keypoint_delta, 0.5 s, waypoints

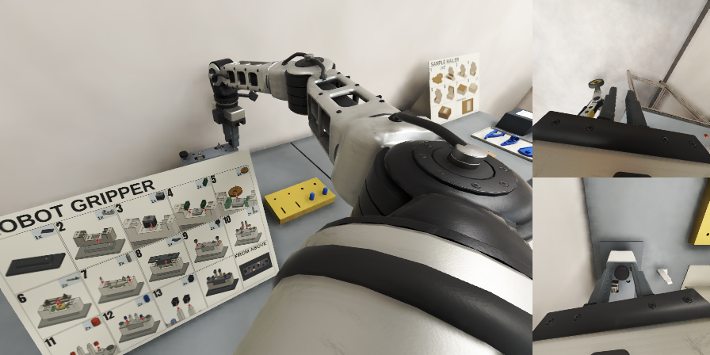R -114 371 609, 1 100 0, 65 0 -76, 35. L -565 271 -299, 0 100 0, -52 1 85, 18. Base. Head -55 41. Camera 504, 0 66 75, 100 0 0

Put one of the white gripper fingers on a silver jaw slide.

R500475487500500500499500499 L500500500 B500500500
